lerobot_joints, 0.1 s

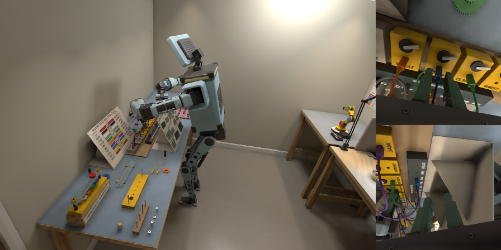R joints 75 46 -72 111 105 -70 -61, 361 -89 178, -33 61 -72, -89 -45 3, 21. L joints 86 26 -89 82 88 -86 -117, 452 122 77, -30 -5 -95, 13 -99 1, 21. Torso joints 476. Base. Camera -166 1584 995, 14 -86 -49, -98 -21 8
{"right_j1.pos": 74.6, "right_j2.pos": 45.7, "right_j3.pos": -71.9, "right_j4.pos": 110.6, "right_j5.pos": 105.4, "right_j6.pos": -69.8, "right_j7.pos": -61.3, "right_grip.pos": 19, "left_j1.pos": 85.7, "left_j2.pos": 25.8, "left_j3.pos": -89.2, "left_j4.pos": 81.7, "left_j5.pos": 88.1, "left_j6.pos": -86.1, "left_j7.pos": -117.1, "left_grip.pos": 19, "t1.pos": 476.0, "forward.pos": 0.0, "left.pos": 0.0, "turn_left.pos": 0.0}

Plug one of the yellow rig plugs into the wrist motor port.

{"right_j1.pos": 74.5, "right_j2.pos": 45.7, "right_j3.pos": -71.9, "right_j4.pos": 110.5, "right_j5.pos": 105.4, "right_j6.pos": -69.8, "right_j7.pos": -61.4, "right_grip.pos": 19, "left_j1.pos": 88.6, "left_j2.pos": 26.0, "left_j3.pos": -89.1, "left_j4.pos": 81.9, "left_j5.pos": 90.5, "left_j6.pos": -87.9, "left_j7.pos": -117.1, "left_grip.pos": 19, "t1.pos": 476.4, "forward.pos": -0.2, "left.pos": 0.1, "turn_left.pos": 0.0}
